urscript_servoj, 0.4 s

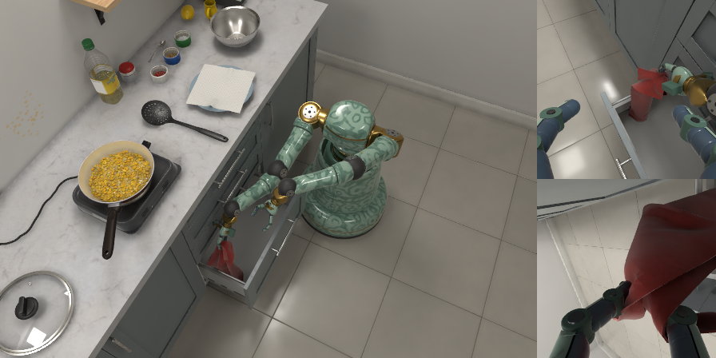R joints 88 3 33 35 -11 -55 163, 731 -279 573, 70 -1 -71, -70 14 -70, 0, tips 0 0 96, 0 7 99. L joints 137 -10 -115 42 -68 47 -67, 649 -135 781, 62 -36 -70, -50 -86 0, 59, tips 0 35 96, 0 -35 97. Torso joints 20. Camera 1258 266 2193, -47 -27 -84, -45 89 -3
servoj([1.5372, 0.0594, 0.5679, 0.6082, -0.1962, -0.9626, 2.8406]) # right
rq_move(255) # right
set_thumb([0.000, 0.000, 0.096]) # right
set_index([0.000, 0.007, 0.099]) # right
servoj([2.3986, -0.1759, -2.0044, 0.7380, -1.1875, 0.8262, -1.1693]) # left
rq_move(74) # left
set_thumb([0.000, 0.035, 0.096]) # left
set_index([0.000, -0.035, 0.097]) # left
set_torso([0.020])

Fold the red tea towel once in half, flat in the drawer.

servoj([1.5396, 0.0757, 0.5730, 0.5270, -0.1891, -0.8471, 2.8449]) # right
set_thumb([0.000, 0.020, 0.083]) # right
set_index([0.000, -0.026, 0.074]) # right
rq_move(73) # left
